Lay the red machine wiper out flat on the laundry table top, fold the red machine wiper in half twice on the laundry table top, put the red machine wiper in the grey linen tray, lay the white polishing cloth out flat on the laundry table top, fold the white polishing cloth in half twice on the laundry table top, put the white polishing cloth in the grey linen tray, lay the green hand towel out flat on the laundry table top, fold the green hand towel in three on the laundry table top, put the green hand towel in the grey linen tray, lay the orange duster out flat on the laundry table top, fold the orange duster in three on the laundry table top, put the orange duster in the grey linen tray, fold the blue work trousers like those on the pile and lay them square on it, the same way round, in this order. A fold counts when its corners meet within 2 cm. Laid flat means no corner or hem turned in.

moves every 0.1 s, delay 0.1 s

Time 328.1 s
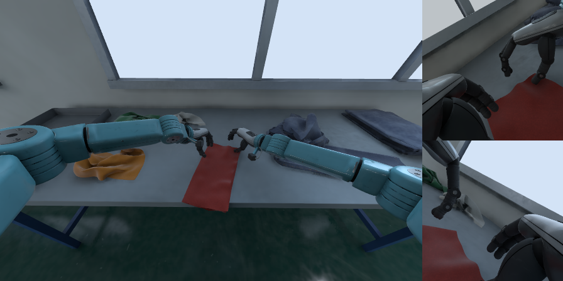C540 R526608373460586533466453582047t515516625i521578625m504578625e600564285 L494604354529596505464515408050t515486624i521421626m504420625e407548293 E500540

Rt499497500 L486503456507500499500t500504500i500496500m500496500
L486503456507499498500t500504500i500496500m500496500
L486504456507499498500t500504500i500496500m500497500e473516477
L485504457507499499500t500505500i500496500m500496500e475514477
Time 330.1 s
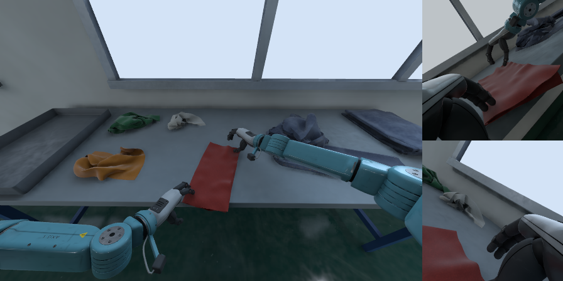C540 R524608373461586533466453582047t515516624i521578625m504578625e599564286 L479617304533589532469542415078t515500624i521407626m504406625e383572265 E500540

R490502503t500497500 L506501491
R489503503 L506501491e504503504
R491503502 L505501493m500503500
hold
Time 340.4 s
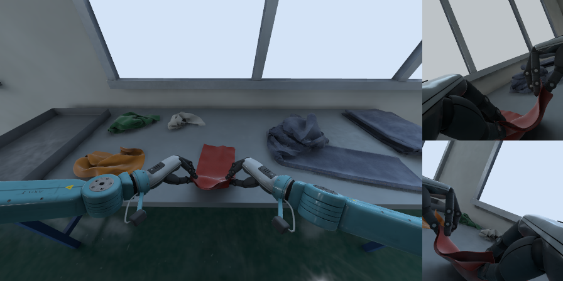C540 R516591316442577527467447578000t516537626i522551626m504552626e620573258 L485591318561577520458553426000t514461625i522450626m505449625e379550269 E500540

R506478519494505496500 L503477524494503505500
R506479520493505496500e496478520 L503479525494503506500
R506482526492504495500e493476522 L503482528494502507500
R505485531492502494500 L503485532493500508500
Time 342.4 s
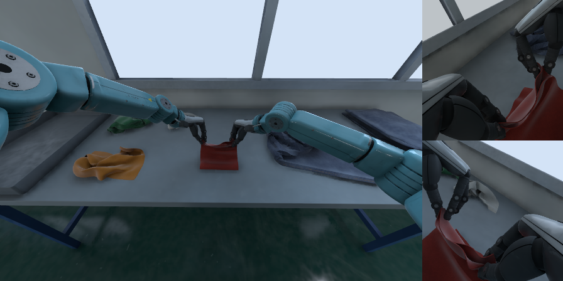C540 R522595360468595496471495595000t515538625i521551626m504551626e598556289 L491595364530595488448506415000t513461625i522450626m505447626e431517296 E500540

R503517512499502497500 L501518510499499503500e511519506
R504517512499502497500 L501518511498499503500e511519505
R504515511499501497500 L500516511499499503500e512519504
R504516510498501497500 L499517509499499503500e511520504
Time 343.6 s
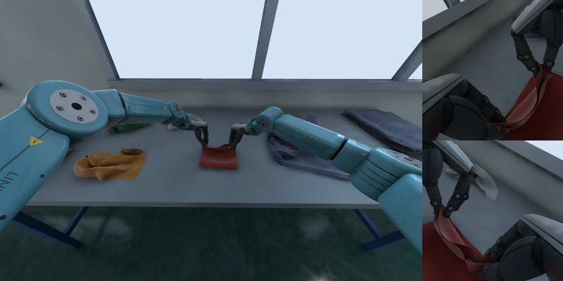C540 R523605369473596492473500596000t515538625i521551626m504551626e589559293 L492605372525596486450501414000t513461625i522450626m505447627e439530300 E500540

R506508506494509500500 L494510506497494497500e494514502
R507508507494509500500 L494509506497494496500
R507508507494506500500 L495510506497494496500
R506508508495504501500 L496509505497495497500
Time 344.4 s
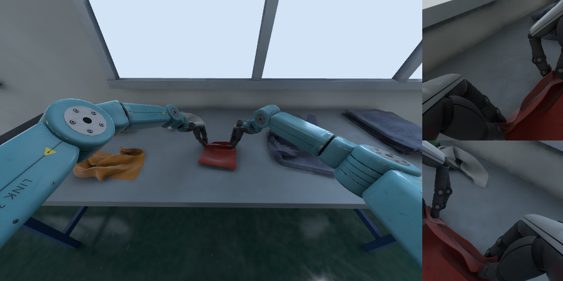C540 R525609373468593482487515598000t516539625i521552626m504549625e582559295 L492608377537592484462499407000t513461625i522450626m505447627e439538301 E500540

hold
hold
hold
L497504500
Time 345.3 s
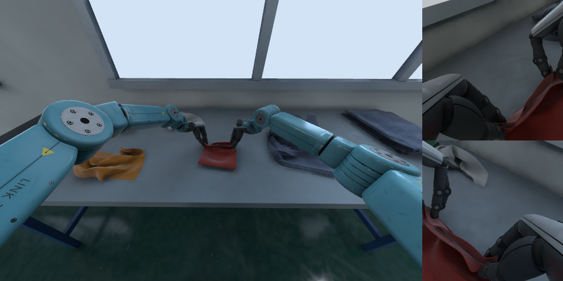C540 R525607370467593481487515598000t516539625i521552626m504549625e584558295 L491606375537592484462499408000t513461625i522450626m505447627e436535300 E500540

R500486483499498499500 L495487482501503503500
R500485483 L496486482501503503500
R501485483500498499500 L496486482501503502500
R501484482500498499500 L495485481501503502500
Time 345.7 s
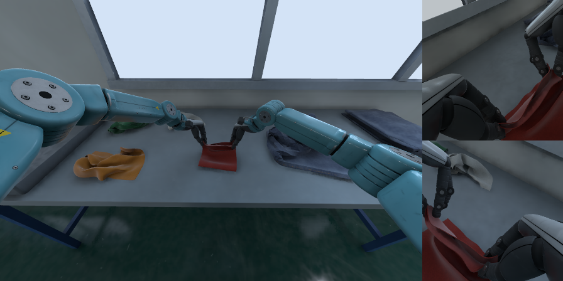C540 R524600363468593480485515598000t516539625i521552626m504549625e590556293 L490599368533593485458500409000t513461625i522450626m505447627e431523298 E500540

R500483482500498498500 L495484481501503502500
R500483481500498498500e512489497 L495484480501503502500
R500483481500497498500 L495484480500503502500
R501483481500497498500 L495484480500503502500
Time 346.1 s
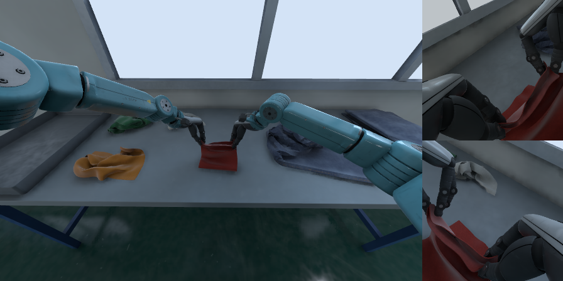C540 R523592355470593480482515597000t516539625i521552626m504549625e595552292 L489592360531594485454501411000t513461625i522450626m506447627e427512294 E500540

R501482482500497498500 L495483481500502502500
R501483482 L495483481500502503500
R501484484499498498500 L495484483500503503500e492482488
R502490490 L496491489
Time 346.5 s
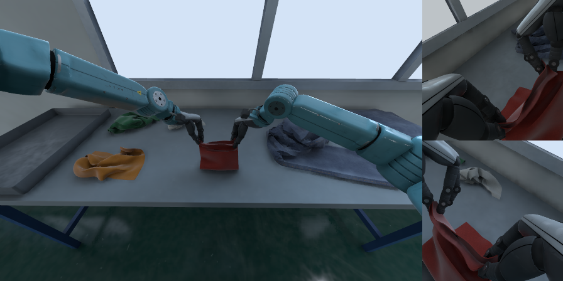C540 R522585348472594479479515597000t516539625i521552626m504549625e598549291 L488584352528595485452500412000t513461625i522450626m506446627e425503289 E500540

R502497496500499499500 L497498495
hold
hold
hold
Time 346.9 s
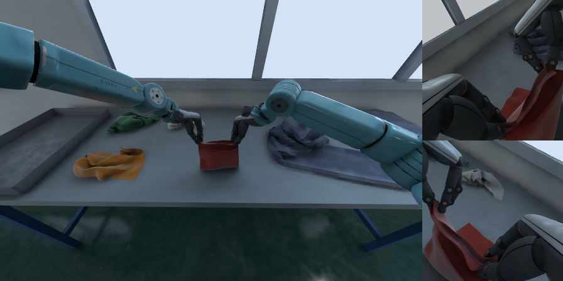C540 R521583347473594479478515596000t516539625i521552626m504549625e598548290 L488582351527595484451500413000t513461625i522450626m506446627e425501288 E500540

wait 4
R505507508 L499508504500500500500
R507512516499499499500 L501514508500499500500
R508515519 L502517510499498500500
R508515519499499499500 L502517509499498500500
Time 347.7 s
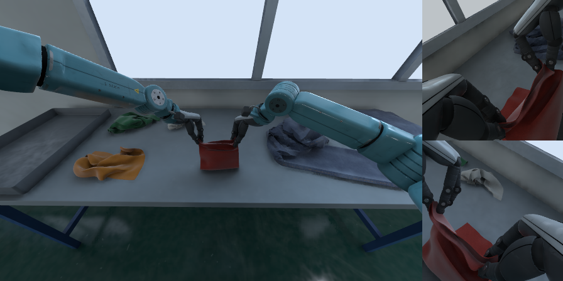C540 R522586350473594477477517596000t516539625i521552626m504549625e596549291 L489585353528595485452500412000t513461625i522450626m506446627e426505291 E500540

R508515518 L502516509499498500500
R507515518500499499500 L502517509499498500500
R507516516499499499500 L501518510
R506518514498500499500 L500519510498499501500
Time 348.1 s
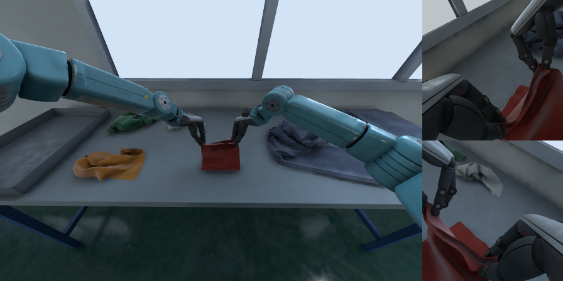C540 R524591357474593476476518595000t516539625i521552626m504549625e593551293 L490590357529594484455499411000t513461625i522450626m506447627e428509293 E500540

R505519513 L500520510498499501500
R505518512498500498500 L500520510498498501500
R505518512498500498500 L500520509498498500500
R505519511498501499500 L499519508498499500500
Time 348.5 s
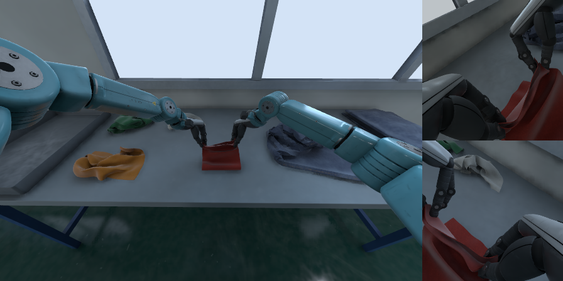C540 R525597362474593473475521595000t516539625i521552626m504549625e588553294 L491597362529594482457496410000t513461625i522450626m506447627e432516296 E500540

R505518509499501499500 L499518507498499501500
R504516507499500498500 L498516506498498501500
R504515506499500498500 L498516504
R503515506499500499500 L498516504499499501500
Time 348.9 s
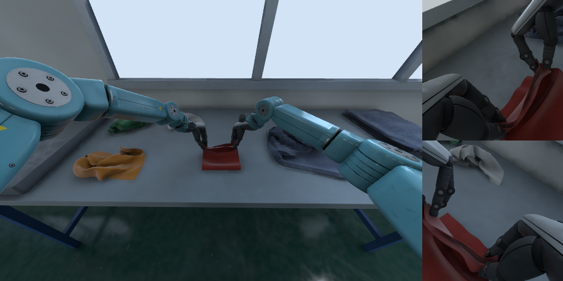C540 R525603365475592471476523594000t516539625i521552626m504549625e583556296 L491603365529594480459494409000t513461625i522450626m506447627e434523298 E500540

R504515507499501499500 L498517504498498502500
R504514506499500499500 L498516504
R504510504499500499500 L498512502
hold
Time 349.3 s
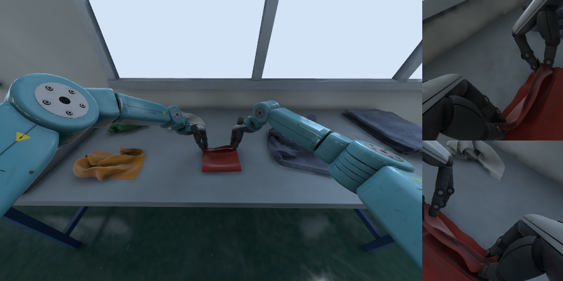C540 R525608368475592469476525594000t516539625i521552626m504549625e579557297 L492608367529594479461492408000t513461625i522450626m506446627e437528300 E500540

hold
R503503503506499499500m500491495e509500497 L499504501503500500500i497519491
R502503506513498500500t502525489i498483492m500494496 L501504504506501499500t505475489i497514493m499510494
R501503506516498500500t500508496i500497498m501503499 L502504505507501498500t504492496i499499499m499500497
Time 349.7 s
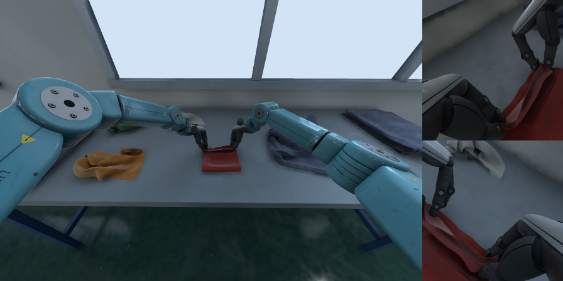C540 R525609369476593473475521595000t516539625i521552626m503548625e581558296 L492608368529594482461495408000t512461625i521450626m505447627e437529300 E500540

R500503506516498501500t499503499i499500499m501504500 L502505506508501498500t503498499i500498499m499500498
R498502507515498501500t498496499i498507499m501509500 L504504506508501499500t504505500i501491500m500495499
R496501507514497502500t498498500i498503499m500505500 L505503507509500500500t504503500i501495500m500498499
R494500508513497502500t499492500i499508499m501509500 L507502507509500500500t503508500i501491500m500492500
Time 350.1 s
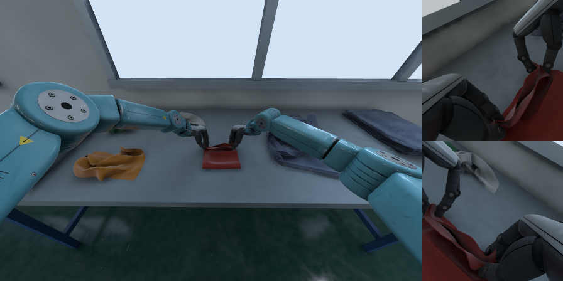C540 R525610372475597491472502596001t516539625i522555626m504555625e586560294 L493609371531595491460505409002t514462624i521445625m504444625e436530300 E500540

R495500509513498502500t500489500i500510500m500511500 L506501507509500500500t500511500i500490500m500489500
R497500509511499502500t500485500i500514500m500514500 L504501508507500499500t499514500i500487500m500486500
R499500508508499502500 L501501508504500498500
R500501508506500502500 L500502508503500498500
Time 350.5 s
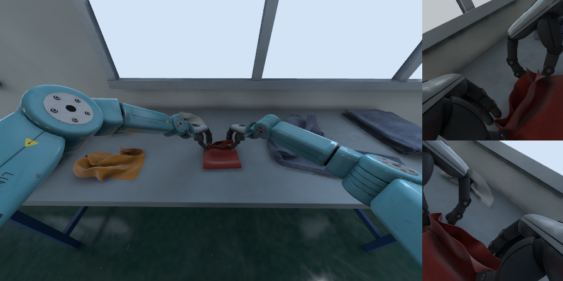C540 R523609377472596509469482593029t515525625i521569625m504570625e588564292 L495610376532595504460517410030t515475624i521431625m504430625e436533300 E500540

R501501508505500502500t500497500 L500501507503500499500
R501501505503500501500t500498500 L501501505
R500501502
hold
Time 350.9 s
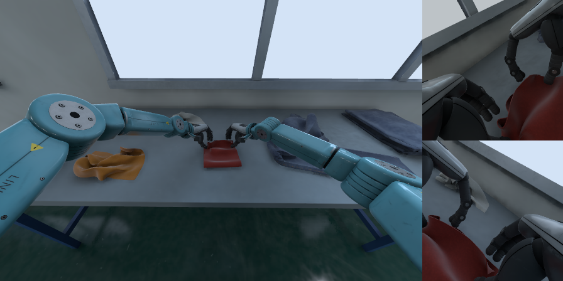C540 R523609380470594514470476592036t516521624i521572625m504573625e587565292 L495610378533594506460520410036t515479624i522428625m504427625e436535301 E500540

hold
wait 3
R502501500t499499500 L498500500t500501500
R504501500 L497500500
R505501501 L496500501
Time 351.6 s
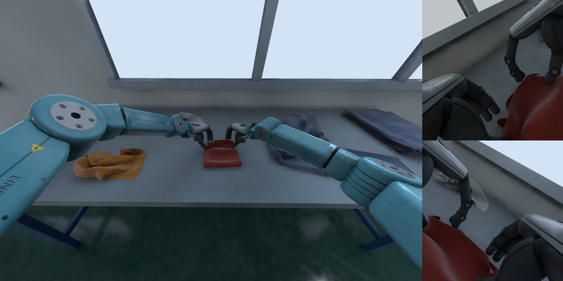C540 R523609380471594514470476592036t516521624i521572625m504573625e587565292 L495610378533594506460520410036t515479624i522428625m504427625e436535301 E500540

R505501500 L496499500501500499500
R506497499 L495495499
R506492497 L494491497502500499500
R507489497 L493489497t500499500
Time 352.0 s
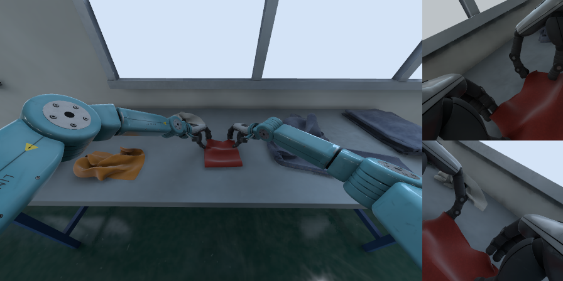C540 R526608379471594514470476592037t515521624i521572625m504573625e590564291 L493608378534594507460521411037t515479624i522428625m504427625e432533300 E500540

R506488495t500501500e511492497 L493489494503500499500
R508483486503498501500t500501500 L489483487505501499500
R511476477506496502500 L485478478508501498500e465477489
R512473471506495503500 L483473473509501498500e457480485
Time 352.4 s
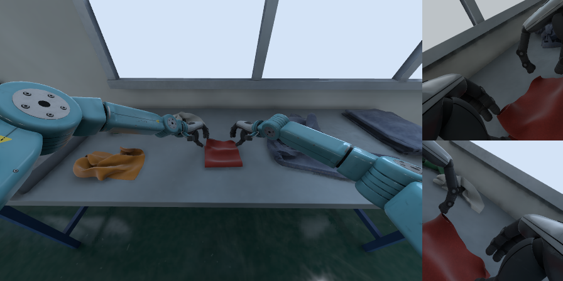C540 R528603376470594516469475592037t515521624i521572625m504573625e595562289 L490604375535593512460526412036t515479624i522428625m504427625e427528299 E500540

R510476472506495503500 L484475474508502498500e459486484
R506486482 L490484484505502499500e475492489
R503495494 Le491499496
R500499500
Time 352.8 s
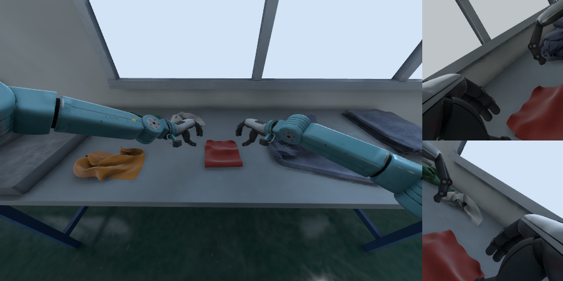C540 R533594366466591522465466587036t515521624i521572625m504573625e607560281 L484594366537590522460537416036t515479624i522428625m504427625e412522293 E500540

hold
L500500500
R497501500499503499500t500497500i500503500m500503500 L494498496t500501500i500499500m500499500
R492501499498509498500 L482496489499500500500
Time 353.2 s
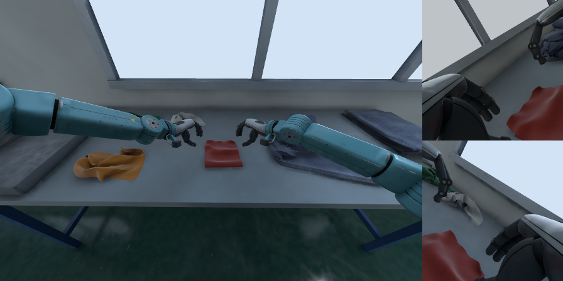C540 R532594366466591521465466587036t515521624i521572625m504573625e607560281 L484594366537590522459537416036t515479624i522428625m504427625e412523293 E500540

R487501498496514497500t500495500i500505500m500505500 L472494484498500501500t500503500i500498500m500498500
R486502499496516497500m500503500 L470494482498500501500t500502500
R487502500496516497500t500495500i500505500m500504500 L471494482497500501500t500503500i500498500m500498500
R487503500496516497500m500503500 L471494482
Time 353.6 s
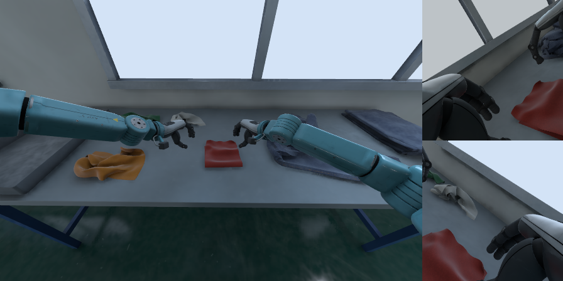C540 R528595366474594522482472594046t515516624i521577625m504578625e600563285 L473592359536591520459535416040t515481624i522426625m504425625e401518286 E500540

R486502500496516497500t500496500i500504500m500504500 L471494482498500501500t500502500i500498500m500498500
R486502500496516497500t500496500i500503500m500504500 L470495483497500501500
R488501500497514497500t500496500i500504500m500504500 L474496486t500502500i499498500m500498500
R491501499498511497500t501496500i500504500m500504500 L479496489498499500500
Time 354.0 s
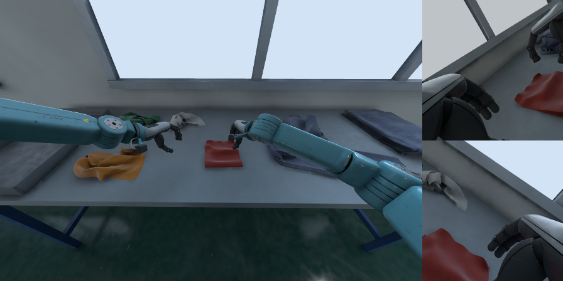C540 R523596366483596522503478598056t515511624i521582625m504582625e590565291 L461589352535592517459531414044t515483624i522424625m504423625e391515277 E500540

R493502499498509497500 L483496491498499501500e486500486
R493502500498508498500t501500500i500500501m500499500e485497508 L485497491498500501500e486503486
R493502500498508498500t500497500i500503500m500503500 L485497491t500502500i500498500m500499500e485504485
R493501500498508498500 L485497491499500500500e487503486
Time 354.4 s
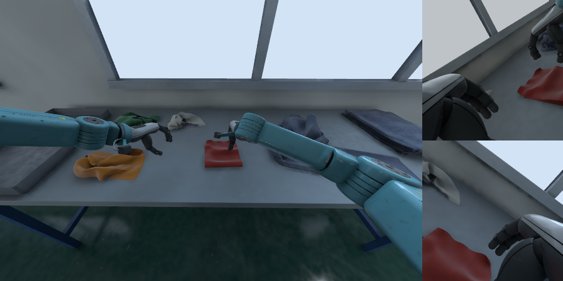C540 R520597365488597521514481597061t515509624i521585625m504585625e585564293 L454588348535593515460529413047t515484624i521423625m504422625e387515273 E500540

R493501499498508499500 L486497492499500501500m500499500e488503487
R494501499498508499500t500499500i501500500m500501500 L485497492499500501500e488503486
R492502499497509498500t500496500i500503500m500503500 L482497489498500501500t500501500i500499500m500498500e484508482
R489503500496513497500 L477496485e477517473
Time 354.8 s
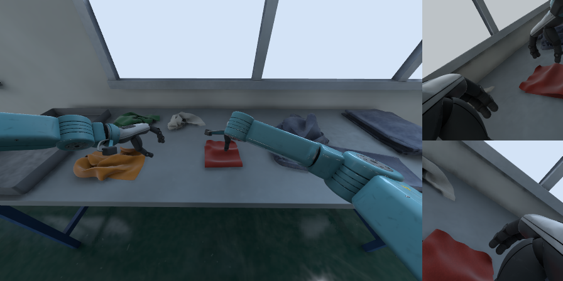C540 R517597365493598519527484595067t515506624i521588625m504588625e576563296 L447586344534593514460528413050t515486624i521421625m504421625e379517265 E500540

R489503500496515498500 L480495486498501500500
R493507499495514499500t500499500 L490499492
R498509501494513500500
R499510501494513500500
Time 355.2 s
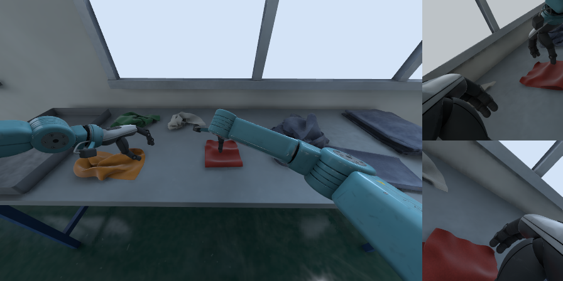C540 R514599365498599514543488590073t515503624i521591625m504590625e567563297 L441585339534593512460526412051t515486624i521420625m504420625e375522258 E500540

R497510501495514500500 L500500500
R496510501495514499500
R497511501495513500500
R497510501495513500500e475492500
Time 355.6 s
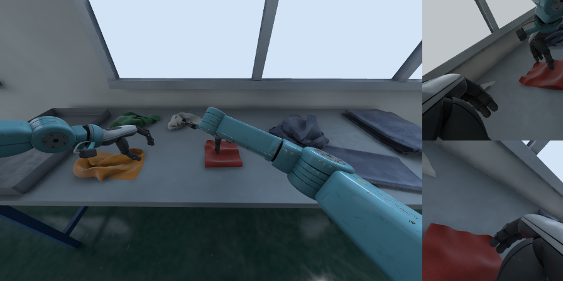C540 R513603365500600506560495580073t515503624i521591625m504591625e556562298 L441585339534593512459526412051t515486624i521420625m504419625e374522258 E500540

R498511500496510500500e481492500
R499512500e490496499
R500513500e497501499
R501513501500500500500e499502500
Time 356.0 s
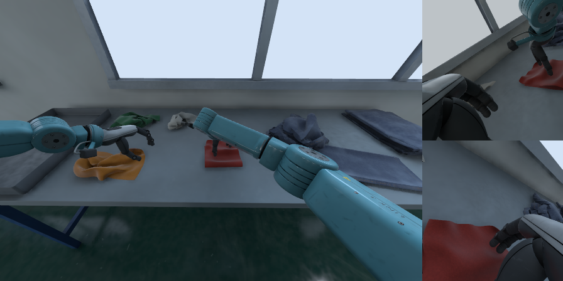C540 R512608365500600500570500571073t515503624i521591625m504591625e549560298 L441585339534593512459526412051t515486624i521420625m504419625e375522259 E500540

R500510501e500502501
hold
R499503498500496500500
R499503497500491500500
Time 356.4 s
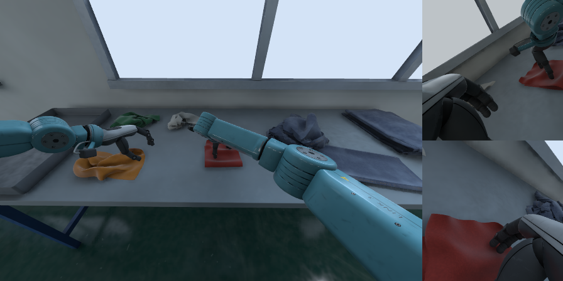C540 R512611365501600500571499571073t515503624i521591625m504590625e548560298 L441585339534593512459526412051t515486624i521420625m504419625e374522259 E500540

R499503495499487501500
R498503495499485501500
R498503495499485500500m501501501
R498503495499485500500
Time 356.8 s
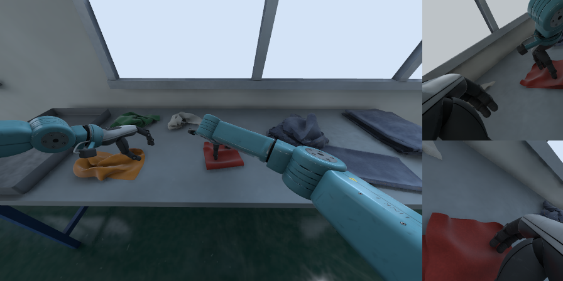C540 R512611364501600501558499581073t515503624i521591625m504591625e555562298 L441585339534593512459526412051t515486624i521420625m504419625e374522258 E500540

R498503495499485501500
R498503495499485501500
R498503495499485501500m500499501
R498503495499485501500e516499499
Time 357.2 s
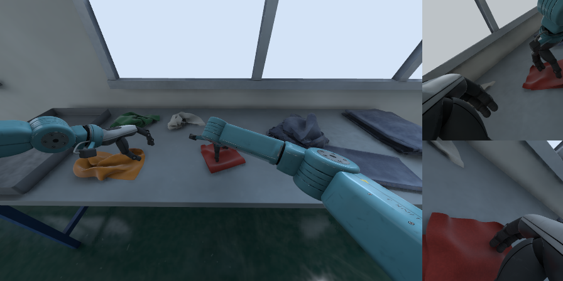C540 R511611362501600501538499593073t515503624i521591625m504592625e563563298 L441585339534593512459526412051t515486624i521420625m504419625e374522258 E500540

R498503495499485500500t499500500
R498503494499485500500
R497503494499485501500
R497503495499485501500m501498500
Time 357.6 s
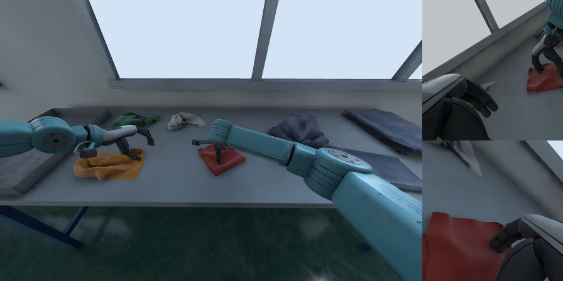C540 R510611360501600501518499598073t515503624i521591625m504592626e569563297 L441585339534593512459526412051t515486624i521420625m504419625e374522259 E500540

R498503495499485500500
R498503495499485500500
R497503494499485501500
R498503495499485501500
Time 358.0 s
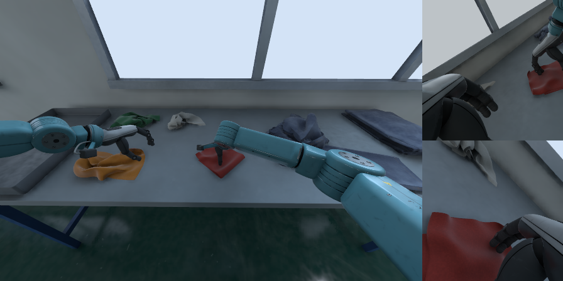C540 R509611358501600501499499600073t515503624i521591625m504591625e573563297 L441585339534593512459526412051t515486624i521420625m504419625e374522259 E500540

R498503494499485500500
R498503494499485500500
R498503495499485500500m500499500
R499503495499485500500t500500499
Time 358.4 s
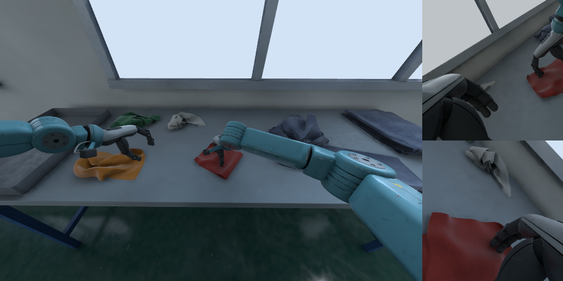C540 R508611356500600501479499598073t515503624i521591625m504590625e577563296 L441585339534593512459526412051t515486624i521420625m504419625e374522259 E500540

R499503495499485500500e508496499
R498503495499485500500m500500501
R498503495499485500500t500499500
R498503494499485500500
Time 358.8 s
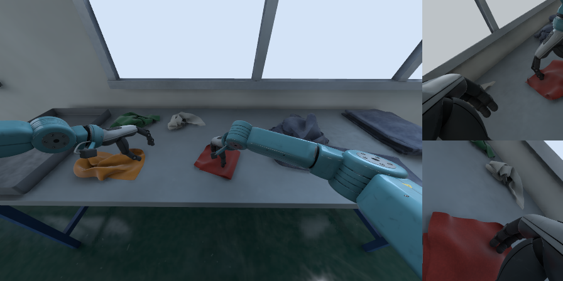C540 R507611355500600501456499590072t515503624i521591625m504590625e581562295 L441585340534593512459526412051t515486624i521420625m504419625e374522259 E500540

R498503494498485500500m500500501
R498503494498485500500
R499503494499485500500 L500500500
R498504495499485500500m501500500
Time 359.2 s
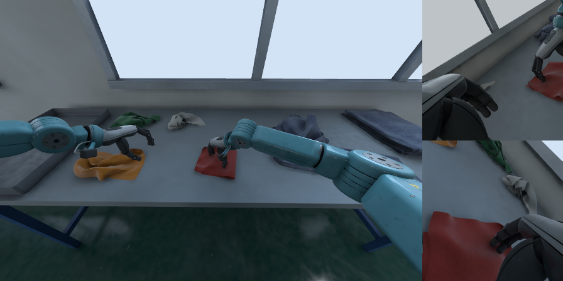C540 R506611353500600501438499579073t515502624i521591625m503590626e583562294 L441585340534593512459526412051t515486624i521420625m504419625e374522259 E500540

R498504495499485500500
R498503495499485499500m501501500
R498503495499485499500
R498503494498485500500t500501501
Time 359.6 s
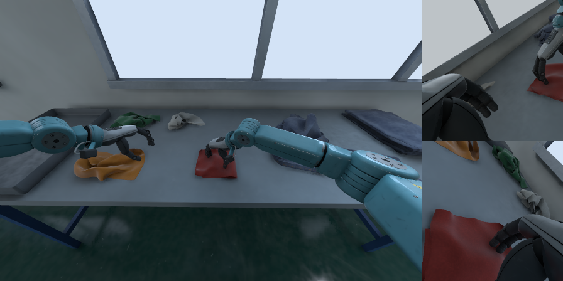C540 R506611351500600502425499566073t515502624i521591625m504590625e584561294 L441585339534593512459526412051t515486624i521420625m504419625e374522259 E500540

R498503494498485500500
R498503494499485499500
R498503494499485499500
R498503494499485499500m501500501
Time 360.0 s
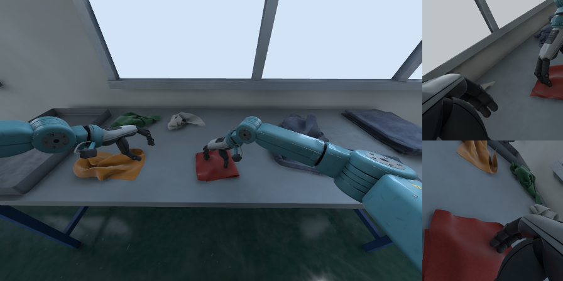C540 R505611349500600501413499549073t515503625i521591625m504591625e583562294 L441585339534593512459526412051t515486624i521420625m504419625e374522259 E500540

R498503494499485500500
R498504494499485500500
R498504494499485499500
R499504494500485499500e493499503
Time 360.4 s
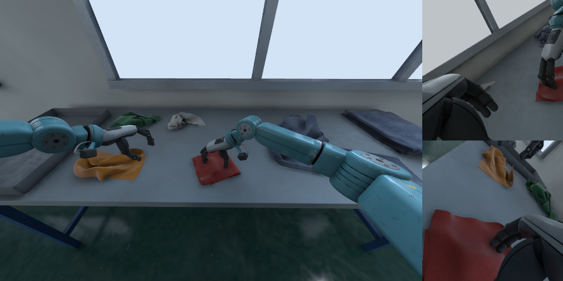C540 R504611347499600501405499530073t515503625i521591625m504591625e581562295 L441585339534593512459526412051t515486624i521420625m504419625e374522259 E500540

R499504495500485499500t500500499
R499504495499485499500
R498504495499485499500
R498504494499485499500
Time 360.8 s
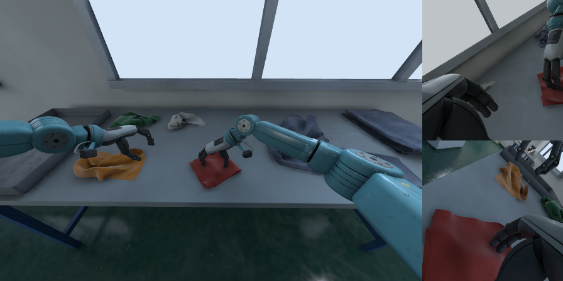C540 R503611345499600501400499507073t515503624i521591625m504591625e577562296 L441585339534593512459526412051t515486624i521420625m504419625e374522259 E500540

R498504494499485499500
R498504494499485498500
R499503495499485498500m500501500
R499504494500484499500t500500501e486495504
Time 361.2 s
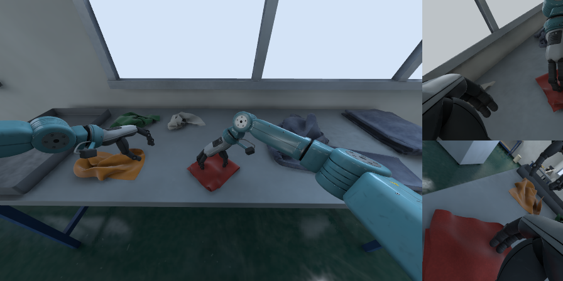C540 R502611344499600501401499489073t515503624i521591625m504590625e573562297 L441585339534593512459526412051t515486624i521420625m504419625e374522259 E500540

R498504494500485499500e486494504
R499503494500485498500e485496503
R499503496499488499500e487499503
Re493500501
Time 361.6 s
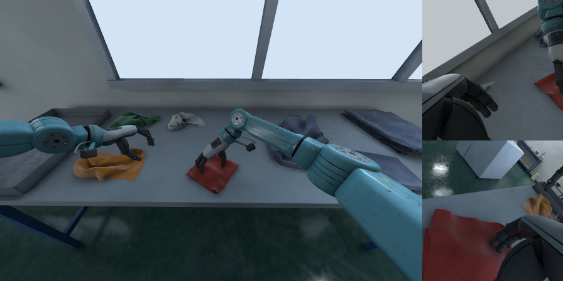C540 R501612341499600500406500467073t515503625i521591625m504590625e567560298 L441585340534593512459526412051t515486624i521420625m504419625e374522259 E500540

R500503499500498499500
hold
Rm501502501
R500504499500498499500t499501499
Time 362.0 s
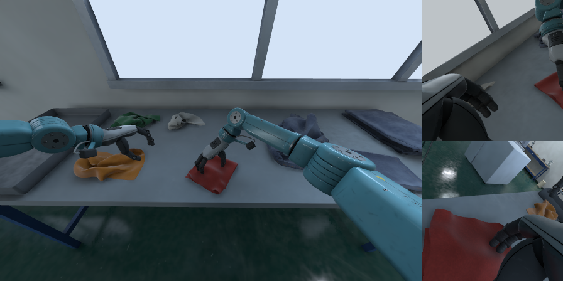C540 R501611341499600500407500464073t516503625i521591625m504590625e567560298 L441585339534593512459526412051t515486624i521420625m504419625e374522259 E500540

R500504497500493499500
R499504496500488499500
R499503495500486499500
R498503495500485499500
